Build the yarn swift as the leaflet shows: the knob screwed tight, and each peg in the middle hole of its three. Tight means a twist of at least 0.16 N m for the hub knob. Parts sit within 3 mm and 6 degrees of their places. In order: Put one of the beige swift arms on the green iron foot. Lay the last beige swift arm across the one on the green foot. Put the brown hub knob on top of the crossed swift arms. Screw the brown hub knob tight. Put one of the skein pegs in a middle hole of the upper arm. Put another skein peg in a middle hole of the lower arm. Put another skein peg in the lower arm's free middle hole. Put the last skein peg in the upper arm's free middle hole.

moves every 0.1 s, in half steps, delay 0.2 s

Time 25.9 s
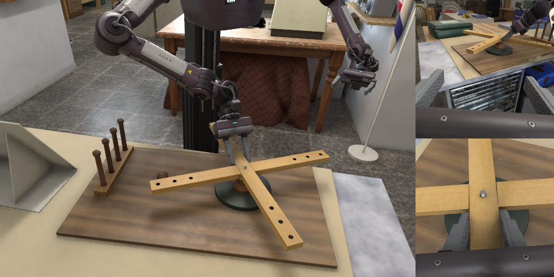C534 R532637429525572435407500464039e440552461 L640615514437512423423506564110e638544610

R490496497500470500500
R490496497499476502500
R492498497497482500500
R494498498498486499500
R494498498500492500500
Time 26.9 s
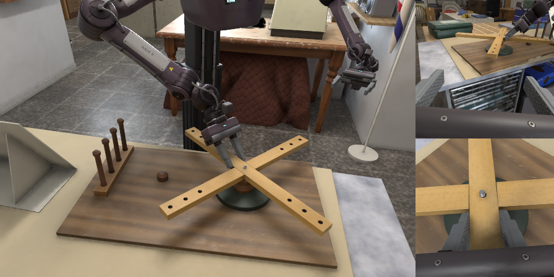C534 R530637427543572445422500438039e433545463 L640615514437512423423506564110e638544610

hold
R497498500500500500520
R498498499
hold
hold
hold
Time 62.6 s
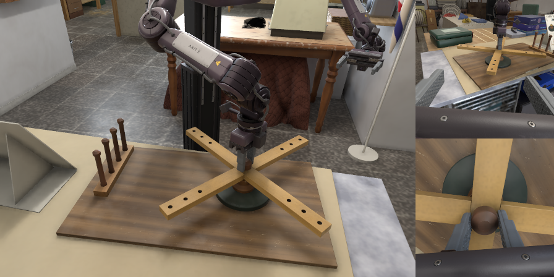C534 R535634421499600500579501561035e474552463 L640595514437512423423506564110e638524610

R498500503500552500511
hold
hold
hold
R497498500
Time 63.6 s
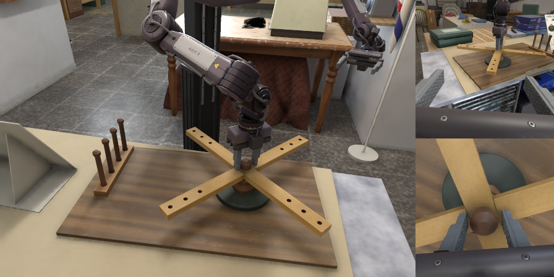C534 R535634421500600499580501560046e474552463 L640595514437512423423506564110e638524610

R496498499500386500500
R497498500500384500500
R497498500500384500500
R496498502500386500500
R499498502498386499500
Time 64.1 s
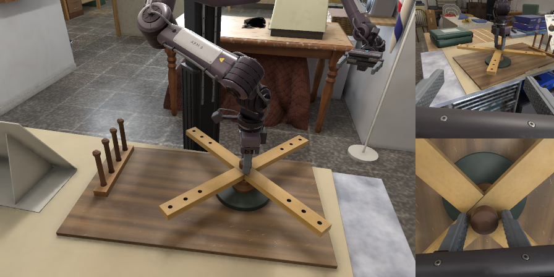C534 R535634421500600500482500598046e474546458 L640595514437512423423506564110e638524610

R497498500498384499500
R496498502500384500500
R499498502500384500500
R497500500500384500500
R497500500500386500500
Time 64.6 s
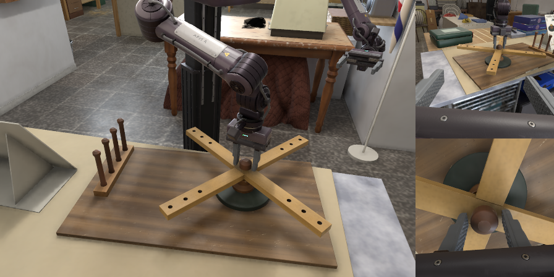C534 R535634421500600500404500527046e473541455 L640595514437512423423506564110e638524610

R497498500500386500500
R497498500500384500500
R497498500501384498500
R497498500500386500500
R499498502500386500500
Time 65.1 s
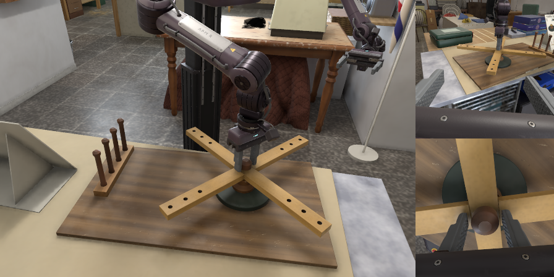C534 R535634421500600500433500426046e474535452 L640595514437512423423506564110e638524610

R499498502500384500500
R499498502500384500500
R496498502500402500500
R497498500501448498500
hold
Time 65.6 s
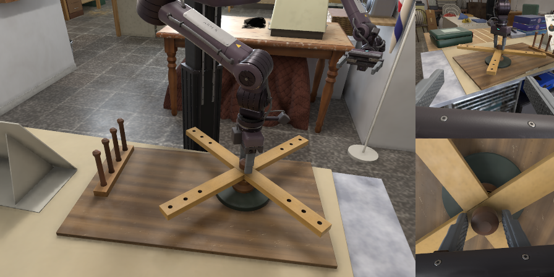C534 R535634421500600500532500405046e476529449 L640595514437512423423506564110e638524610

hold
R496500502500502500460
R496500502500500500460
R499498502500500500460
R499498502
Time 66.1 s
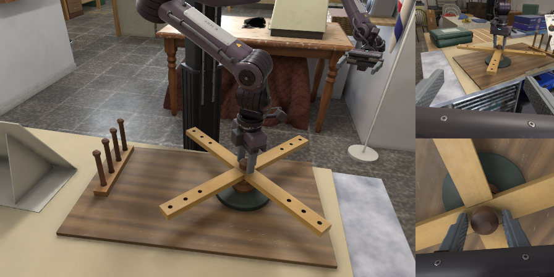C534 R535634421500600500538500407046e476529449 L640595514437512423423506564110e638524610

hold
R497500500500500500464
R497500500500504500500
R497500500500540500500
R496500502500584500500
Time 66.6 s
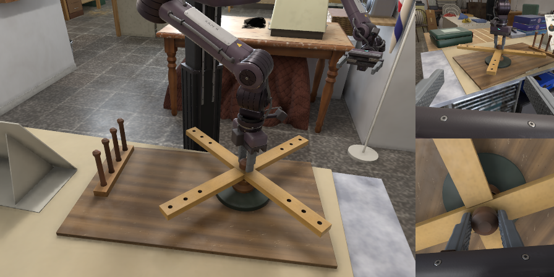C534 R535634421500600500536500407035e476529449 L640595514437512423423506564110e638524610

R496500502500606500500
R496500502500612500500
R496500502500612500500
R496500502500612500500
R496500502500614500500
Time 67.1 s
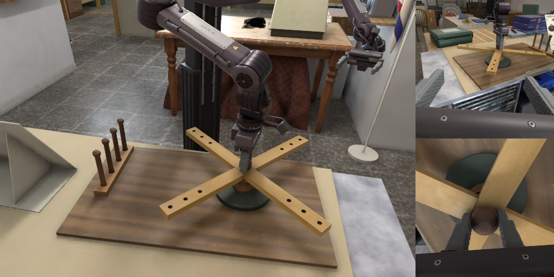C534 R535634421500600500445500417035e474534451 L640595514437512423423506564110e638524610

R498500503500612500500
R498500503500612500500
R498500503500612500500
R498500503500612500500
R498500503500614500500
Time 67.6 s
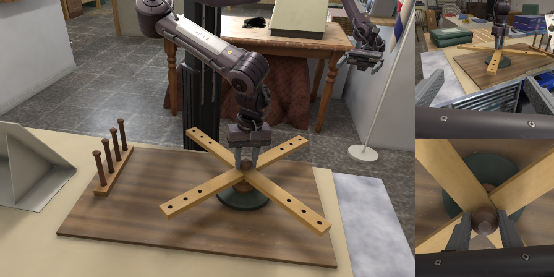C534 R535634421500600500400500510035e473540454 L640595514437512423423506564110e638524610

R498500503500614500500
R498500503500612500500
R498500503500612500500
R499500504501612498500
R499500502501612498500
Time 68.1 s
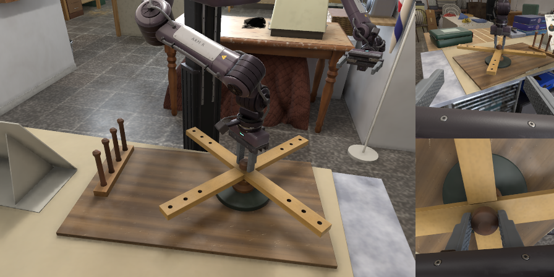C534 R535634421500600499463500593035e473546458 L640595514437512423423506564110e638524610

R499500502500612500500
R499500502500614500500
R499500502501614498500
R499500502500612500500e510512510
R499500502500610500500
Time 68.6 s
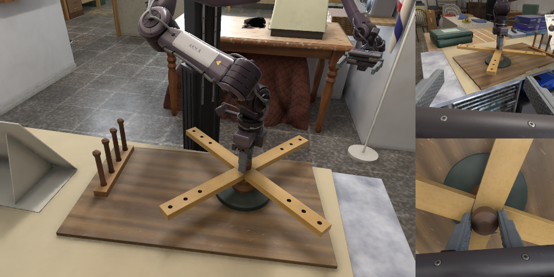C534 R535634421500600500565500576035e474551462 L640595514437512423423506564110e638524610

R499500502498596499500
R499500502498576499500
R497500500500546500500
R497500500501518498500
hold
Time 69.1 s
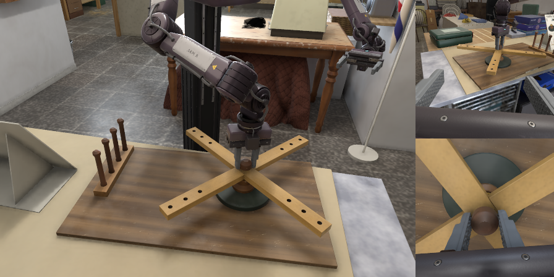C534 R535635421500600500600500510035e475555465 L640595514437512423423506564110e638524610

R497500500500502500500
hold
R497500500500504500500
R497500500500524500500
R497500500498548499500
R497500500498540499500
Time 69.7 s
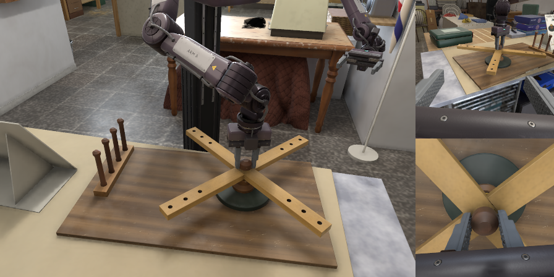C534 R535635421500600500600500504035e476555466 L640595514437512423423506564110e638524610

R497500500500516500500
hold
hold
R496500502500504500514
R496500502500504500512
hold
